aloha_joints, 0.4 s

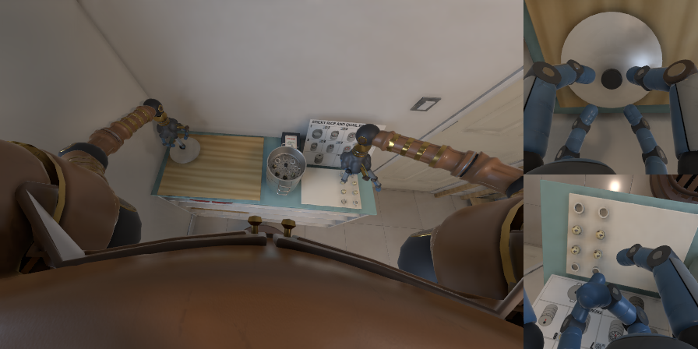R joints 69 75 -121 111 65 -82 -4, 485 -402 222, -18 -16 -97, 56 79 -24, 96, tips 0 -141 158, 25 0 179, 0 -26 113, -25 0 179. L joints 64 60 -100 60 68 -68 48, 668 585 124, 0 0 -100, -70 -71 0, 64, tips 0 42 179, 41 0 179, 0 -41 179, -41 0 179. Torso joints 649. Base. Camera 95 6 1050, 39 4 -92, 10 -100 0
[1.116, 1.052, -1.743, 1.048, 1.179, -1.182, 0.843, 0.33, 0.000, 0.042, 0.179, 0.041, 0.000, 0.179, 0.000, -0.041, 0.179, -0.041, 0.000, 0.179, 1.205, 1.308, -2.111, 1.930, 1.142, -1.426, -0.065, 0.49, 0.000, -0.141, 0.158, 0.025, 0.000, 0.179, 0.000, -0.026, 0.113, -0.025, 0.000, 0.179, 0.649, 0.000, 0.000, 0.000]

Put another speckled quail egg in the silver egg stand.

[1.116, 1.052, -1.743, 1.048, 1.179, -1.182, 0.844, 0.33, 0.000, 0.042, 0.179, 0.042, 0.000, 0.179, 0.000, -0.041, 0.179, -0.042, 0.000, 0.179, 1.210, 1.227, -2.200, 1.747, 1.064, -1.306, -0.159, 0.49, 0.000, -0.141, 0.158, 0.025, 0.000, 0.179, 0.000, -0.026, 0.113, -0.025, 0.000, 0.179, 0.649, 0.000, 0.000, 0.000]
